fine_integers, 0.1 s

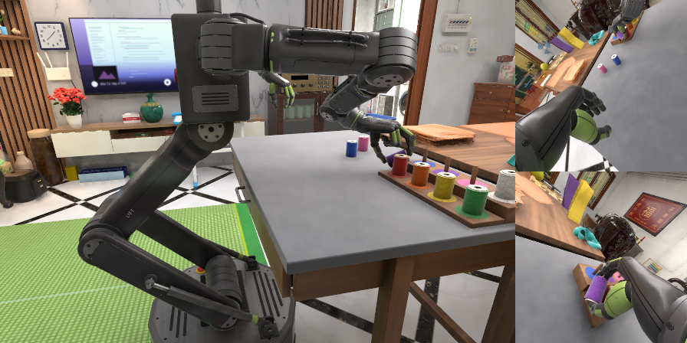R 512 -137 798, 36 -26 -89, 72 -53 45, 52, tips 15 14 125, 24 80 126, 7 81 125, -10 41 58, -22 40 53. L 305 357 889, 7 -6 -100, -76 65 -9, 30, tips 15 -25 124, 21 -69 126, 4 -69 125, -12 -69 122, -28 -72 109. Base. Camera -14 -855 1041, 16 93 -33, 98 -18 -2
51162,-13679,79759,24172,12300,2900,5166,1500,1396,12453,2415,8047,12555,680,8076,12503,-999,4083,5826,-2151,4047,5299,30484,35658,88885,-12963,28174,-1238,2959,1480,-2465,12437,2114,-6915,12560,393,-6933,12545,-1247,-6943,12179,-2772,-7194,10940,0,0,0

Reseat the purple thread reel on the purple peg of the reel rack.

50864,-12817,80620,24658,12255,2692,3678,1502,2064,12349,2385,7640,12536,667,7765,12448,-1000,4182,5735,-2151,4146,5203,30468,35643,88897,-12967,28178,-1249,2953,1497,-2515,12420,2110,-6947,12562,389,-6865,12535,-1280,-6889,12171,-2774,-7209,10941,14,1,-1
